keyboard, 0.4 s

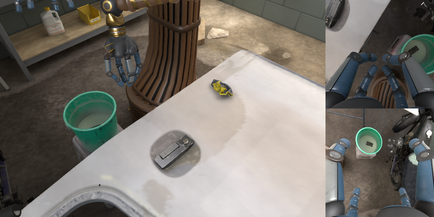R -504 446 975, 4 88 -48, -100 3 -2, 195, tips 0 -110 179, 109 0 179, 0 109 179, -109 0 179. L -168 639 721, 6 95 -32, -86 -11 -49, 28, tips 0 24 179, 24 0 179, 0 -24 179, -24 0 179. Camera 1599, -3 75 66, 100 4 0

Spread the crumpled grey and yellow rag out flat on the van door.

L> d93 r5 w8 i3 q2 l4
